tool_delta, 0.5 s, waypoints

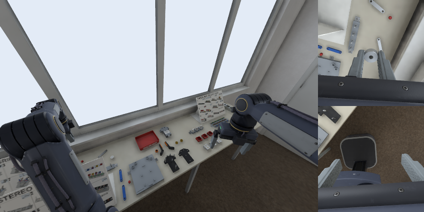R 293 401 280, 0 100 0, 97 0 -24, 110. L -514 503 415, 0 100 0, -62 0 78, 24. Base. Camera 830, 0 55 83, 100 0 0

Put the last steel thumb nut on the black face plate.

R500502500500500500500 L499499499500500500476 B492526556
